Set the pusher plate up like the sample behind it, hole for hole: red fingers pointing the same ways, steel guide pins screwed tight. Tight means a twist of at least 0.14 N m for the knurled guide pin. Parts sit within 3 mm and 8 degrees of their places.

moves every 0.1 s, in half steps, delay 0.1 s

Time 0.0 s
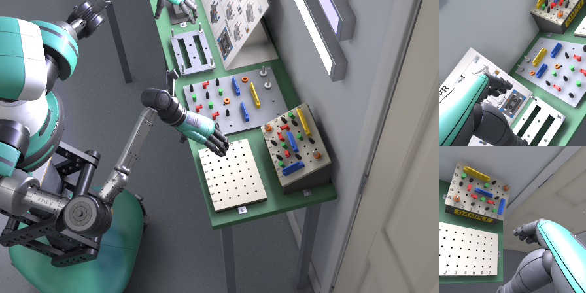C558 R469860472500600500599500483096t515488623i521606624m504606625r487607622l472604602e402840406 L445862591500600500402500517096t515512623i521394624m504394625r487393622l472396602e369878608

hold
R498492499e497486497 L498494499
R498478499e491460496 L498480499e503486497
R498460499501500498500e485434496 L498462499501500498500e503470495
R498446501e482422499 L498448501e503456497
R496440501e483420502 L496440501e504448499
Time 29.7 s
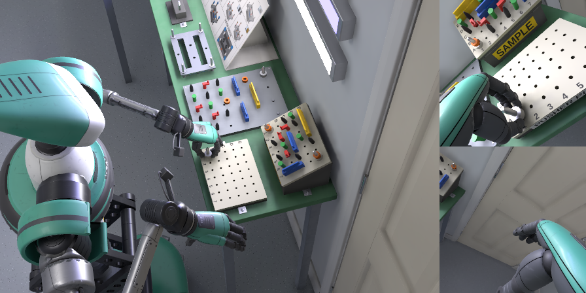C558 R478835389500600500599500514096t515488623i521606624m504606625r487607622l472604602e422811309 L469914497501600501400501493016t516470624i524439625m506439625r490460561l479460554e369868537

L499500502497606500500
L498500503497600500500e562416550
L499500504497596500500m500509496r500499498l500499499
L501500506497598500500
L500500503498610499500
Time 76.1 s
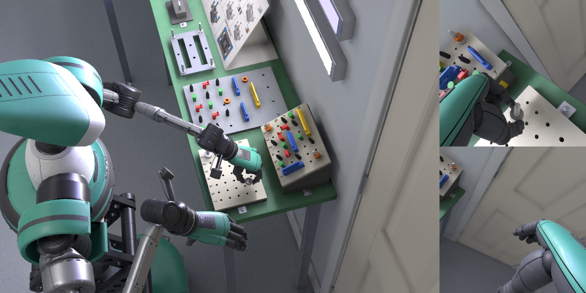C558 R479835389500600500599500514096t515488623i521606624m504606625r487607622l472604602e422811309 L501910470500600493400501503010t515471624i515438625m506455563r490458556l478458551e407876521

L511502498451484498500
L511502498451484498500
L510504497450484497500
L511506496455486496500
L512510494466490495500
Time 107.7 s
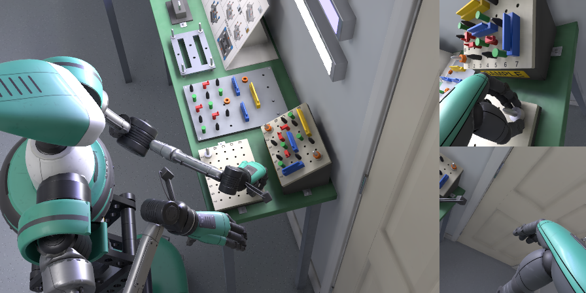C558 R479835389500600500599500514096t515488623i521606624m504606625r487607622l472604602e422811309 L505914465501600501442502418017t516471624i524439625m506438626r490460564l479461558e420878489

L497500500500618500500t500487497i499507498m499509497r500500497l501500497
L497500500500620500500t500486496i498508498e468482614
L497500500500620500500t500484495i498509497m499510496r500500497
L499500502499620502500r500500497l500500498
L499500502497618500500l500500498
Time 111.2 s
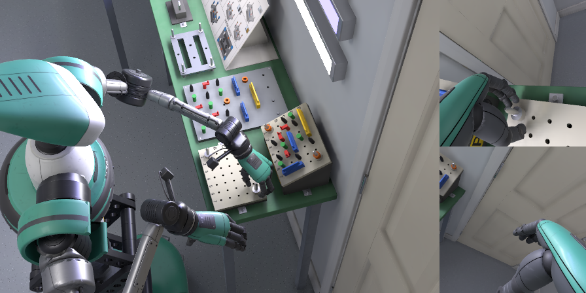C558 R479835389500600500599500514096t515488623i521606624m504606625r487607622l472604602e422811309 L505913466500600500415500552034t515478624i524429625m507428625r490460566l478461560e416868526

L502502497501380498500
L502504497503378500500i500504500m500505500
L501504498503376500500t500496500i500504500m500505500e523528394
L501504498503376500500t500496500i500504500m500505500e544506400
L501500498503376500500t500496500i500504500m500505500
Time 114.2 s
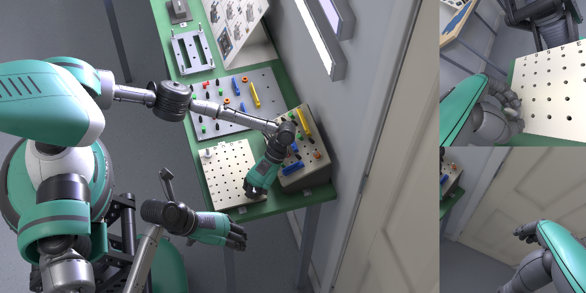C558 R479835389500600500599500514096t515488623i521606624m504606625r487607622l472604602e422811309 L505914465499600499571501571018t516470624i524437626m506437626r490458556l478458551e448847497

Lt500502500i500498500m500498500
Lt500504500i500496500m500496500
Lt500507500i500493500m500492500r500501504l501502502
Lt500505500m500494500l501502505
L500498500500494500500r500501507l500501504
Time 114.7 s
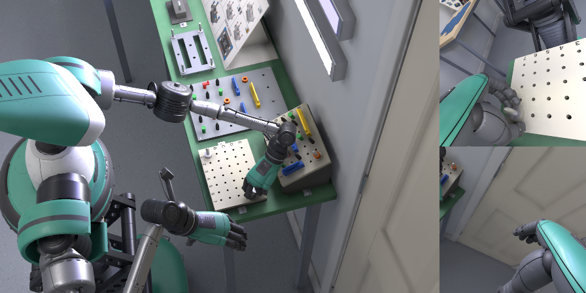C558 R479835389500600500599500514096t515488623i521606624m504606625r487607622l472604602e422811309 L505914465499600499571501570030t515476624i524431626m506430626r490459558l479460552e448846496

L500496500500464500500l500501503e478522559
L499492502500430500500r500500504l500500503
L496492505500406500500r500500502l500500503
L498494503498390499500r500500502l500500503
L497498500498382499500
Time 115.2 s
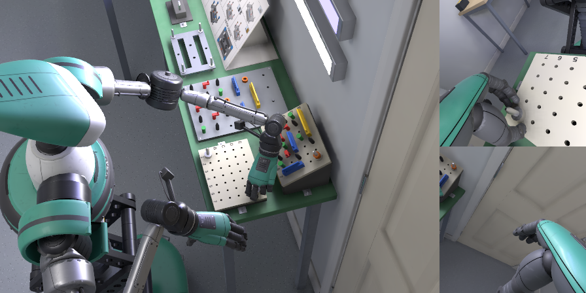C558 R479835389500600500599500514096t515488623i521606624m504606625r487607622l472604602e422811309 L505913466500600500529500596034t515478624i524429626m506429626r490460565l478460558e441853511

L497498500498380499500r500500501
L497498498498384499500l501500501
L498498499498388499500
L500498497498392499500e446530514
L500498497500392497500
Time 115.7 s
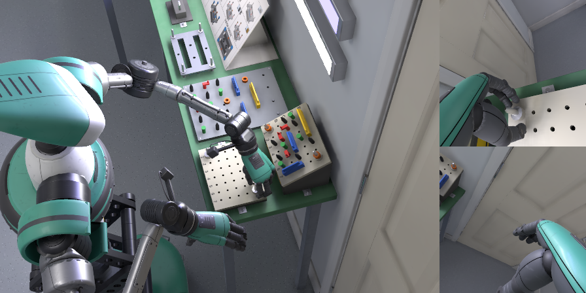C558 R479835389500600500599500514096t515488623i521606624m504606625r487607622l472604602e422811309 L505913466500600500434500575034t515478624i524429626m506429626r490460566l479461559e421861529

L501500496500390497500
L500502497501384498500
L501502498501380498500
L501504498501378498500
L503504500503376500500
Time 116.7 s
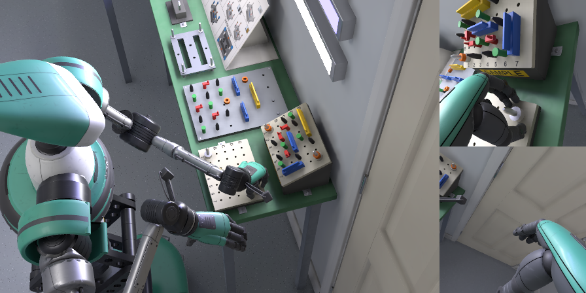C558 R479835389500600500599500514096t515488623i521606624m504606625r487607622l472604602e422811309 L505914465501600501449501414034t515478624i524429626m506428626r490460566l479461559e422877492

hold
Lt500498500i500502500m500502500
L500500500500502500500t500495500i500506500m500506500
L500500500500504500500
L500500500500504500500t499495500i500506500m500506500
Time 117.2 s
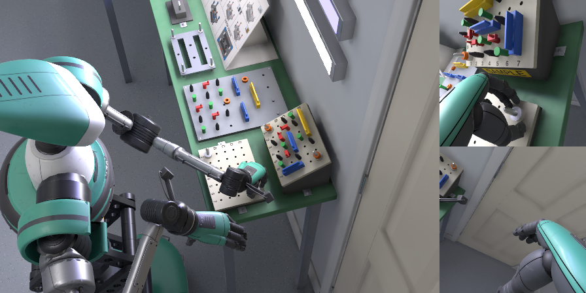C558 R479835389500600500599500514096t515488623i521606624m504606625r487607622l472604602e422811309 L505914465501600502450502414028t516475624i524432626m506432626r490460566l479461559e422877491

Lt499496500i500506500m500506500
Lt500496500i500506500m500506500
Lt500498500i500506500m500506500
Lt501491497i499505498m500504497l500500499
L498500499500504500500t502480493i498509496m500509495r500500497l500500498
L498500499500538500500t503470488i497513494m499513493l500500497
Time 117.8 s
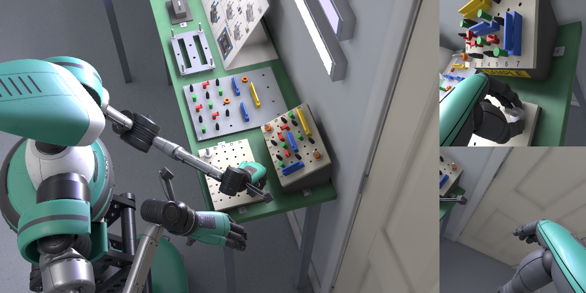C558 R479835389500600500599500514096t515488623i521606624m504606625r487607622l472604602e422811309 L505914465501600502448502414018t515471625i525439626m506438626r490460566l479461559e422877492

L499500502500582500500i497514495r500500497e470504585
L499498502500612500500i497515494m499514493r500500497l501499498
L499498502500620500500i497515495m500514494r500500497l501499498
L499498502499620502500l501499498
L499498502497620500500r500500497l500500498e488456602
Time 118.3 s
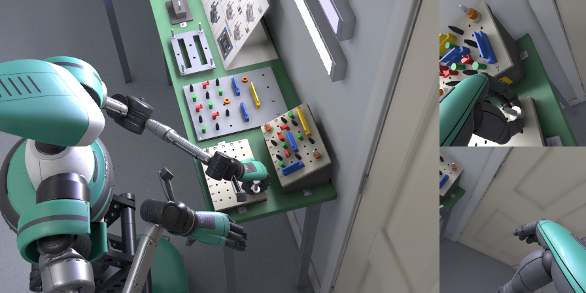C558 R479835389500600500599500514096t515488623i521606624m504606625r487607622l472604602e422811309 L505914465501600502406502466015t516469624i524439625m505439625r490460561l479460556e416876511

L499500502497618500500
L499500502497616500500t501473489i498516494r500499497l500500498
L499500502499612502500
L499500502497608500500
L499498502497594500500r499499499l500499499e544464498
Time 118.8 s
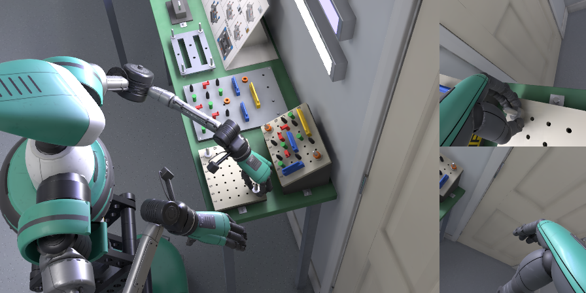C558 R479835389500600500599500514096t515488623i521606624m504606625r487607622l472604602e422811309 L505914465501600501422500563015t516469624i524439626m505439625r490459558l479460553e418864529

L500498500497570500500
L500498500498552499500
L500498500498544499500t501473489r500499499l500499499
L500498500500544500500
L500498500502542501500
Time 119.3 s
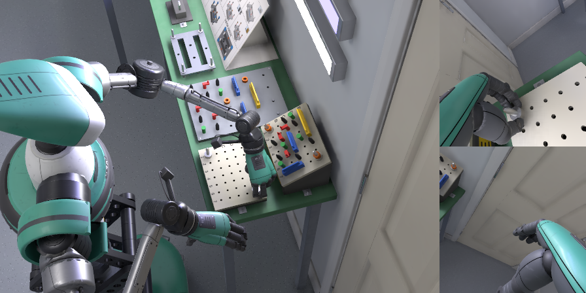C558 R479835389500600500599500514096t515488623i521606624m504606625r487607622l472604602e422810309 L505914465501600499472501596015t516469624i525439625m506439625r490458557l478458552e427859526

L500498500502542501500
L499498502500542500500
L499498502500544500500
L499498502500544500500
L499498502502544501500t497473489m500512494r500499500
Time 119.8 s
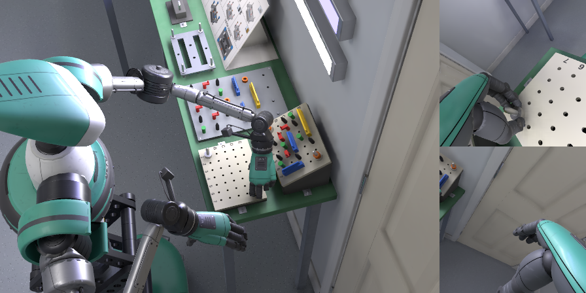C558 R479835389500600500599500514096t515488623i521606624m504606625r487607622l472604602e422810309 L506914465501600499509501600014t518469624i524439626m505440625r490458556l478458551e434856519

L499498502502542501500
L497498500502538501500
L499498502500496500500t494473489
hold
L499498502
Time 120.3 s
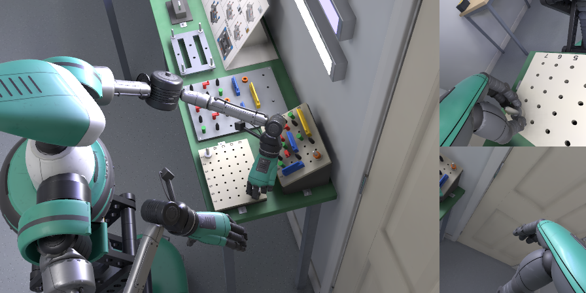C558 R479835389500600500599500514096t515488623i521606624m504606625r487607622l472604602e422810309 L506914465499600499534501594014t520469624i524438626m505441625r490457556l478458551e440853512

hold
Lt494474489
hold
L499498502500508500500
L499498502500516500500
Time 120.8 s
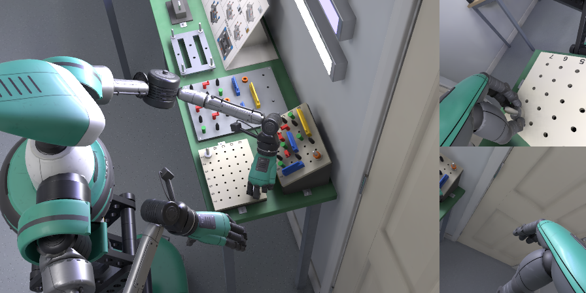C558 R479835389500600500599500514096t515488623i521606624m504606625r487607622l472604602e422810309 L506914465500600499529501596014t518469624i524438626m505440625r490457556l478458551e439854514

L497498500502522501500
L497498500502522501500t493474489
L499498502500514500500
hold
Lt491474489
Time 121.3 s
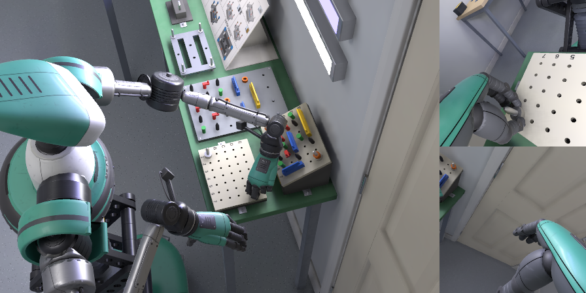C558 R479835389500600500599500514096t515488623i521606624m504606625r487607622l472604602e422810309 L506914465499600499541501591014t518468624i524438626m505440625r490457556l478458551e442852510

hold
Lt496480492i497513495m501510495
L497498500500504500500t497492498i499505499m501504499
L497498500500506500500t500501500i500499500m500499500
Lt499501500i500499500
L499500502t499501500i500498500m500498500
Lt499502500i500498500m500498500
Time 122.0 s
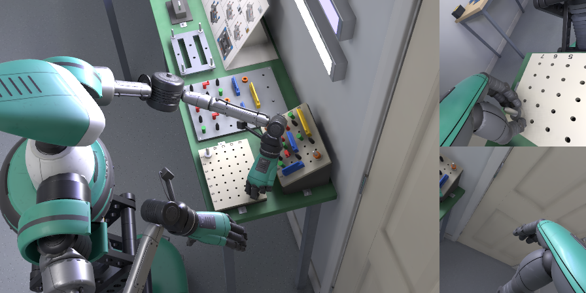C558 R479835389500600500599500514096t515488623i521606624m504606625r487607622l472604602e422810309 L505914465499600498543502590018t519470624i525437626m505438625r490457556l478458551e442852509

L500496500t499505500i500494500m500495500r500500501l500500501
L500482500t498508500i500492499m501490499r500503503l501502503
L500462500t497505500r500502506l501503504
L498442506500498500500i499497500m501496500r500500504l500501503
L496432515500494500500t498498500i499502500m501502500r500500507l500501506
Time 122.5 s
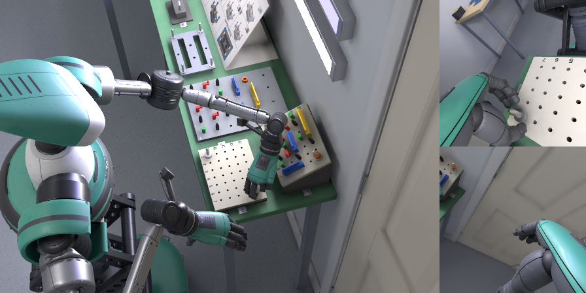C558 R479835389500600500599500514096t515488623i521606624m504606625r487607622l472604602e422810309 L505909466499600499544501590034t516477624i524429625m505428625r490459560l479460554e442851510

L490440543502476501500t500493499m501502500r500501505
L480458573502456501500t500498500i500501500e447500593
L474478596500442500500t500496500i500502500m500502500
L473490605500436500500t501488497i499507498m500507498r500500498l501500498
L471498607500432500500t500501500i500501500m500500501r499500500l501500500
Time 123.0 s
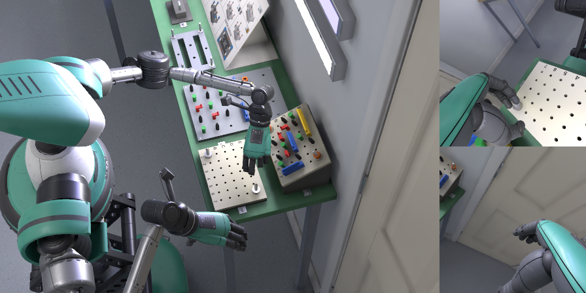C558 R479835389500600500599500514096t515488623i521606624m504606625r487607622l472604602e422810309 L501898481500600500513500599027t516473624i524431625m506431625r490460566l478461559e432850528

L473500605500434500500t499504501m500500501r500500501
L474500596500442500500t499508502r500500501l500500501
L477502586502454501500
L484512561502474501500
L492520534500490500500
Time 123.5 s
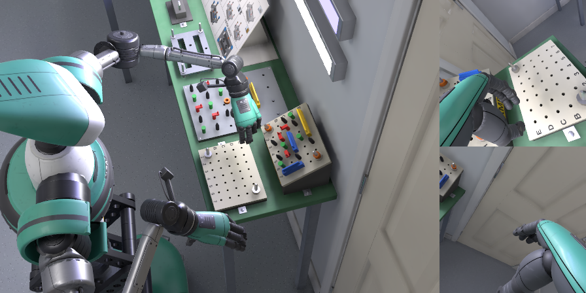C558 R479835389500600500599500514096t515488623i521606624m504606625r487607622l472604602e422810309 L495898506500600501464499593027t515474624i524432625m506432625r490460566l479461559e410848547

L499516512
L500506503
hold
hold
hold
Le500514493
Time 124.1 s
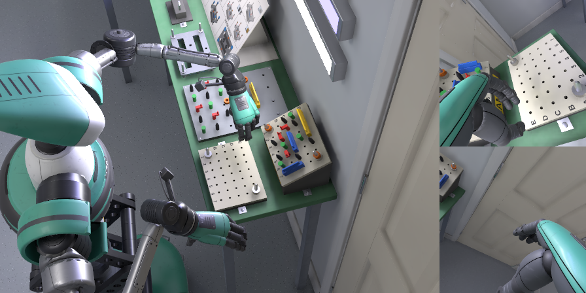C558 R479835389500600500599500514096t515488623i521606624m504606625r487607622l472604602e422810309 L494901508501600500462500592028t515474624i524432625m506432625r490460566l479461559e407848548

Le497534480
Le496550469
Le498554463
L500500500e500556457
Le504556452
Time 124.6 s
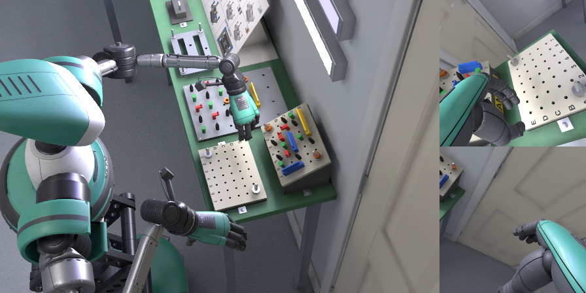C558 R479835389500600500599500514096t515488623i521606624m504606625r487607622l472604602e422810309 L494901508501600500462500593028t515475624i524432625m506432625r490460566l479461559e406857543

Le506554446
L500500500e509550442
Le511546436
Le514536443
hold
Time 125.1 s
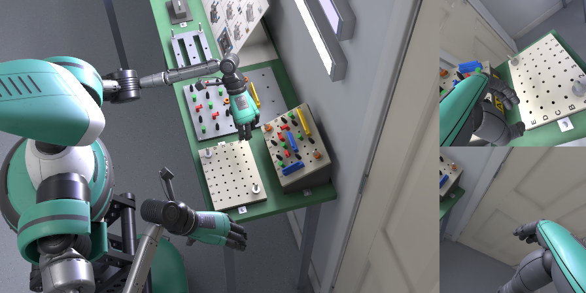C558 R479835389500600500599500514096t515488623i521606624m504606625r487607622l472604602e422810309 L494901508501600500462500592028t515475624i524432625m506432625r490460566l479461559e407870529

hold
hold
L496494515500496503500
L494488531500492507500
L489490554499478512500
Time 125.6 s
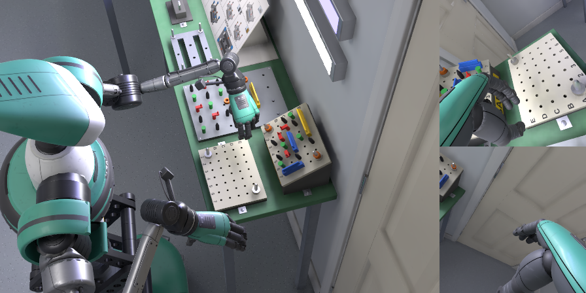C558 R479835389500600500599500514096t515488623i521606624m504606625r487607622l472604602e422810309 L494900510499600500460499592028t515475624i524432625m506432625r490460566l479461559e408872525

L484496571499466512500
L479502590502450511500e467502517
L476504600504442508500
L473510605505438504500
L471518604507438498500
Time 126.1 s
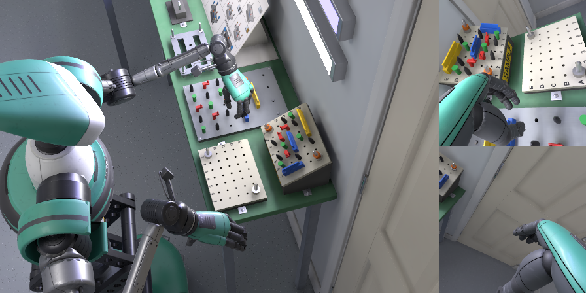C558 R479835389500600500599500514096t515488623i521606624m504606625r487607622l472604602e422811309 L489900531491600498429495571028t515475624i524432625m506432625r490460566l479461559e402872530

L473532595509440492500
L476542585508448489500
L483546555506466489500
L491542528503482492500
L498526509
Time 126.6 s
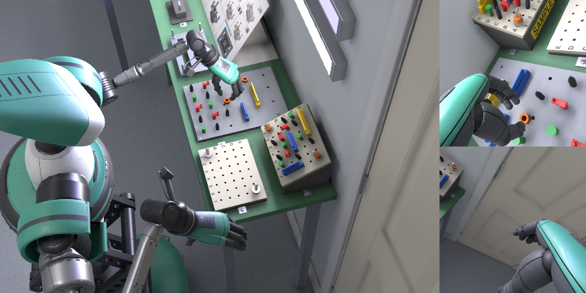C558 R479835389500600500599500514096t515488623i521606624m504606625r487607622l472604602e422810309 L483909551498600500406498535028t515475624i524432625m506432625r490460566l479461559e388875530

hold
hold
hold
L498500499
L498502499
L501514498
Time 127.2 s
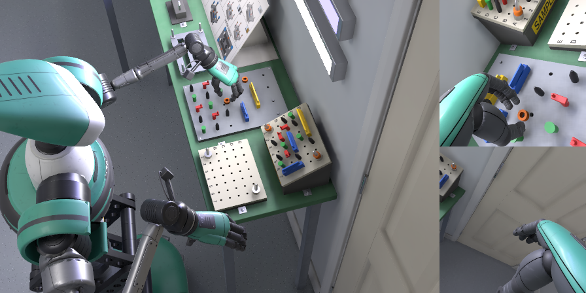C558 R479835389500600500599500514096t515488623i521606624m504606625r487607622l472604602e422810309 L483911551499600501406499534028t515475624i524432625m506432625r490460566l479461559e387876529

L501524498t500497500i500502500m500503500
L501528498t500495500i500504500m500505500
L498522499t500495500i500505500m500505500
L498512499t500495500i500505500m500506500
L500504500t500496500i500505500m500506500
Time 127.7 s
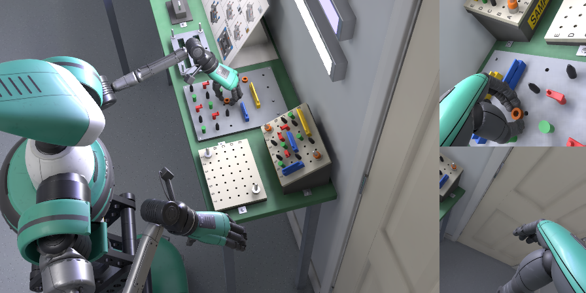C558 R479835389500600500599500514096t515488623i521606624m504606625r487607622l472604602e422810309 L483916551499600501406499534019t515470624i524436625m506437625r490460566l479461559e387876528

Lt500496500i500505500m500505500
Lt500501500i500505500m500500499
Lt500498499i500501499m500501499
Lt500493498i499502499m500504499r500500499l500500499
Lt501487496i499503498m500506498r500500497l500500497
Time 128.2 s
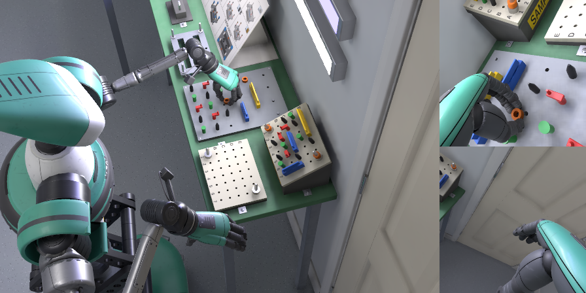C558 R479835389500600500599500514096t515488623i521606624m504606625r487607622l472604602e422810309 L483916551499600501406499534014t515469625i524440625m506440625r490460566l479461559e387876527

Lt501485496i499505499m500507498l501500497
Li499506498r500500497
Lt501488496r500500497l501499498
L500500500m499506497l501500498
L500496500r500500497l500500498
L499492502r500500497l500500498
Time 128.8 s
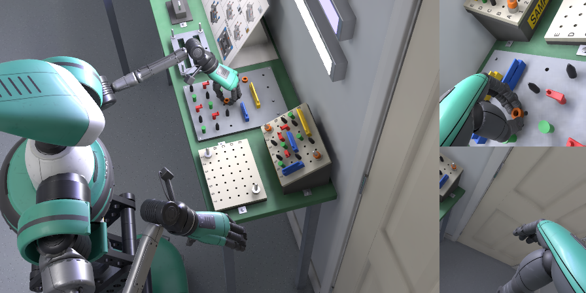C558 R479835389500600500599500514096t515488623i521606624m504606625r487607622l472604602e422810309 L483916551499600501406499534011t516467624i524440625m507441625r490460561l479460555e387876527

L499482502
L500470497t500488497r500499498l500499498
L497452480499502504500
L490440460498502509500e502498501
L483444427496504512500r499499499l500499499
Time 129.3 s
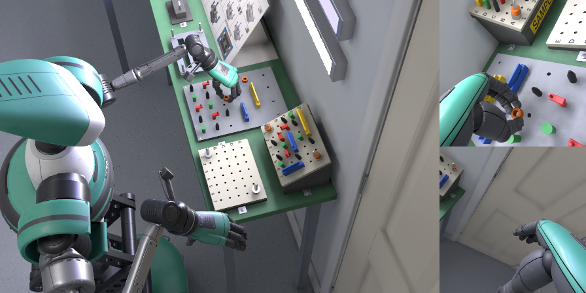C558 R479835389500600500599500514096t515488623i521606624m504606625r487607622l472604602e422810309 L483910550498600501406498534011t516467624i524440625m506442625r490460558l479460552e386876529

L474458399496506512500
L469474383497508510500
L467486379498508506500r500499499l500499499
L466494376497508500500
L465498378498508496500e461522455
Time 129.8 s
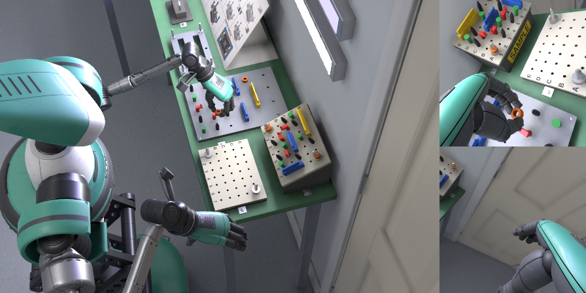C558 R479835389500600500599500514096t515488623i521606624m504606625r487607622l472604602e422810309 L476901525490600499408491539011t515467624i524440625m506442625r490459557l478458551e382878525

L468498387500506490500
L473500404501504488500
L481506433502502491500
L488510460502502494500
L495508484
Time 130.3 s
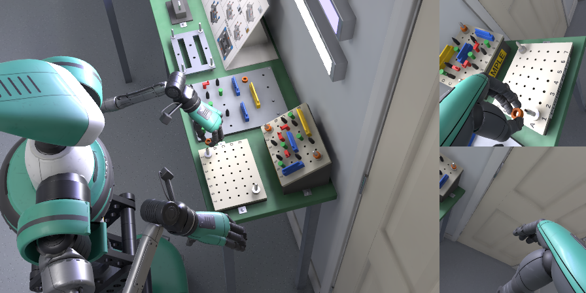C558 R479835389500600500599500514096t515488623i521606624m504606625r487607622l472604602e422810309 L469901499497600501410497543011t515467624i524440625m506442625r490458556l478458551e372882515

L498504496498500499500
hold
hold
L500502500
L500508500
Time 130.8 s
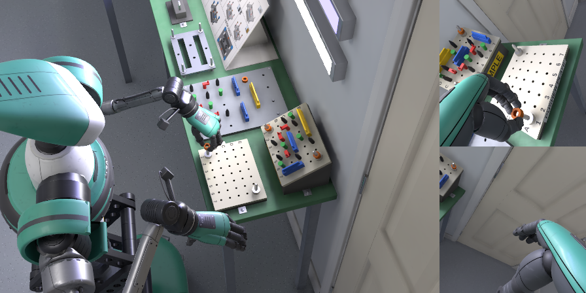C558 R479835389500600500599500514096t515488623i521606624m504606625r487607622l472604602e422810309 L469902497499600501410498543011t515467624i524440625m506442625r490458556l478458551e370882514

L500518500
L500524500
L499530502t499488496r500499499
L500530500
L500528500
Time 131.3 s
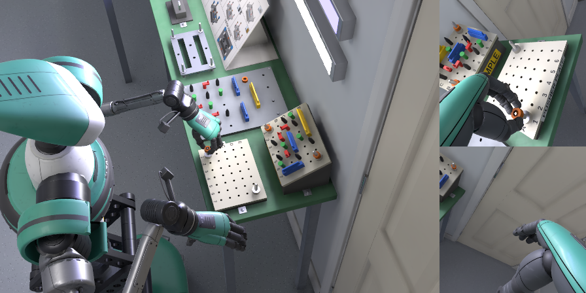C558 R479835389500600500599500514096t515488623i521606624m504606625r487607622l472604602e422810309 L469907498499600501410498543011t515467624i524440625m506442625r490458556l478458551e369882513

L500522500
L500512500501500498500
L500504500
hold
hold
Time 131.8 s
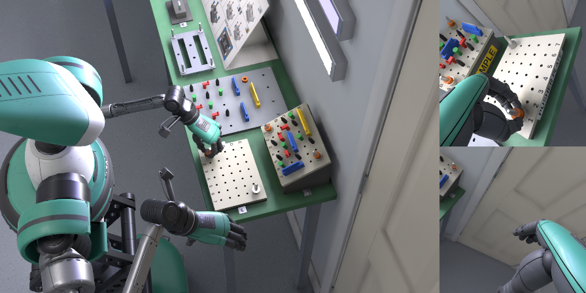C558 R479835389500600500599500514096t515488623i521606624m504606625r487607622l472604602e422810309 L469912497499600501410499543011t514467624i524440625m506441625r490457556l478458551e367882512

L500500500500502500500t500494498i500503499m500503499
Lt500501500i500501500m500501500
L500500500499502502500i500499500m500499500
Lt500501500i500498500m500498500
Lt500501500i500497500m500497500
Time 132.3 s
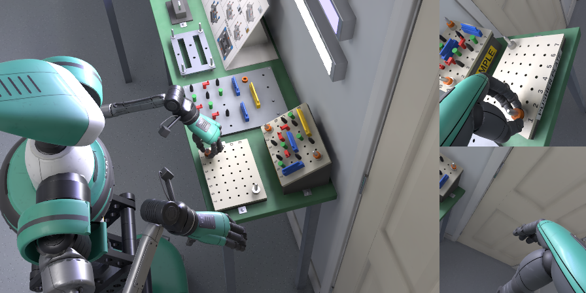C558 R479835389500600500599500514096t515488623i521606624m504606625r487607622l472604602e422810309 L469912497499600501410499544014t514469624i524440625m506441625r490457556l478458551e367882513

L500496500t500502500i500497500m500496500
L500482503t500506500i500493500m500491500r500501504l500502503
L504468508500498500500i500495500l500501503
L514460531500488503500m500495500r500502507l501502506e525504507
L523464555500476507500t501501500i500499500r500501504l501501503e540504508
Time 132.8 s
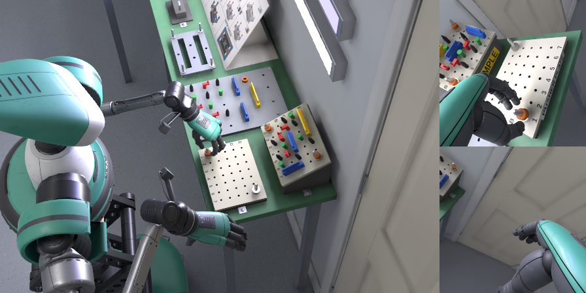C558 R479835389500600500599500514096t515488623i521606624m504606625r487607622l472604602e422810309 L469907499499600501410498543027t514474624i524433625m506432625r490458559l478459553e368882514

L533474578498456509500
L539486590500440510500r500500502l500500502
L538494595503430510500r500500502
L538498595504428508500r500500502
L537500594505428506500r500500502l500500502
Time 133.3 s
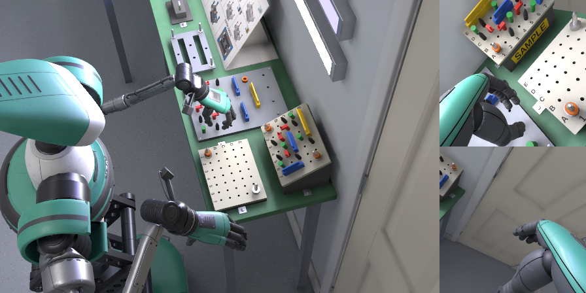C558 R479835389500600500599500514096t515488623i521606624m504606625r487607622l472604602e422810309 L478903520491600498400491498028t515475624i524432625m506431625r490459564l478460558e379883514

L538500595508428506500
L538500595510428503500
L537500594510428500500l501501501
L537500594508426499500
L537500594510426497500
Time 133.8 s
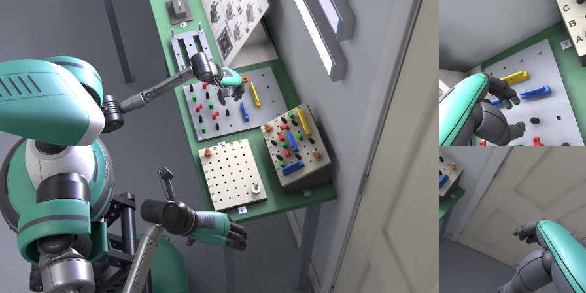C558 R479835389500600500599500514096t515488623i521606624m504606625r487607622l472604602e422810309 L487903543490599496421490439028t515475624i524432625m506431625r490459566l479461560e393883513

L537502594511428496500
L535508592509430494500
L536520591509438492500
L534530584507448490500
L522536560506468492500
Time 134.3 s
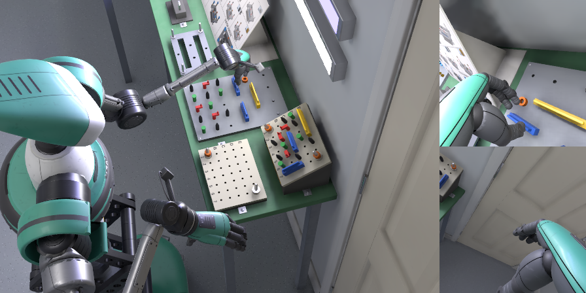C558 R479835389500600500599500514096t515488623i521606624m504606625r487607622l472604602e422810309 L496905567496600498468497405028t515475624i524432625m506431625r490459566l479461560e411877514

L510536533504486495500
L503524512
hold
L500500500
hold
L500502500
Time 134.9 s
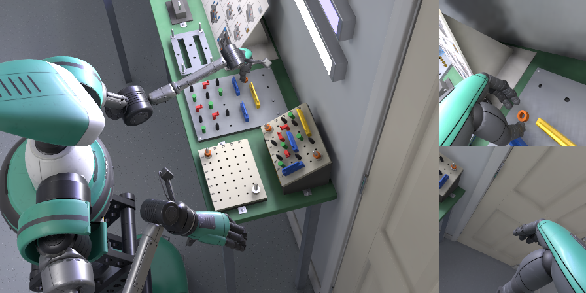C558 R479835389500600500599500514096t515488623i521606624m504606625r487607622l472604602e422810309 L498911573499600499478499402028t515475624i524432625m506431625r490459566l479461560e416875515

L500512500
L500524500t500497500i500502500m501502500
L498528499t500495500i500504500m501504500
L498522499
L500512500t500495500i500504500m500504500
